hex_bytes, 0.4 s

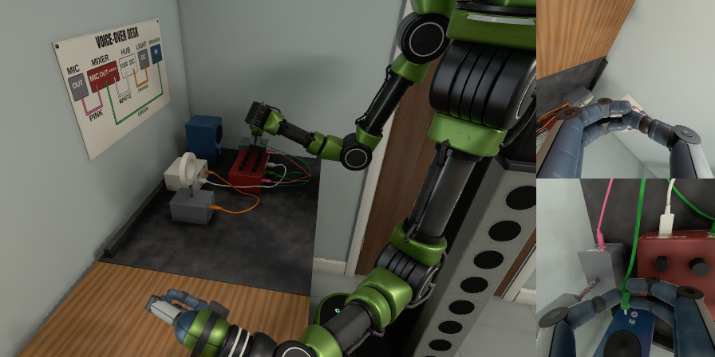R -34 570 1159, -10 91 41, -15 39 -91, 5, tips 0 -12 128, 12 9 130, -12 10 130. L -163 462 341, -73 20 65, -54 -75 -37, 0, tips 0 4 129, 12 -2 130, -12 -3 130. Base. Camera 688, 1 54 84, 100 -2 0

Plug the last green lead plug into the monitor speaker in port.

63F8088547AD8167EBFFF800800800800800800800800800800800800800800800FFF800800800800800800800800800800800800
